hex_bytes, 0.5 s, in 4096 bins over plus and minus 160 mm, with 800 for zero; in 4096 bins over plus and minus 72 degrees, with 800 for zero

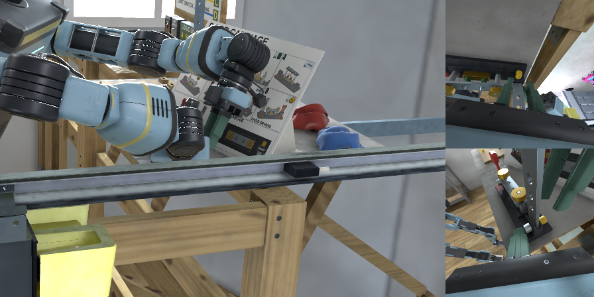R -56 524 1454, -9 61 79, 99 0 11, 0. L 7 480 1495, -35 88 -33, 40 -17 -90, 28. Base. Camera 555, 2 31 95, 100 -8 0

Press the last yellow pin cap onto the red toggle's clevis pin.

800800800800800800FF77F07FA7C98037FE80CBF1800800800
